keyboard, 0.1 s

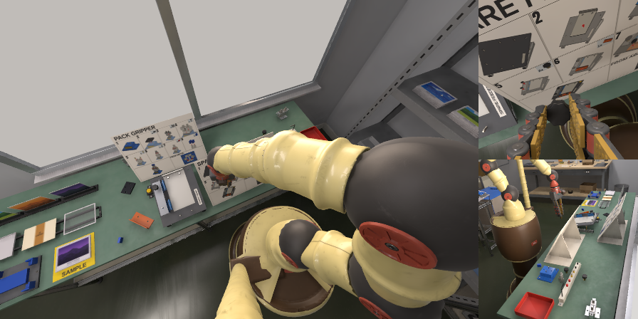R -68 720 275, -5 99 13, 100 3 9, 26. Base. Camera 949, 0 88 48, 100 0 0

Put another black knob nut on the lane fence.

> a18 s7 q4 x9
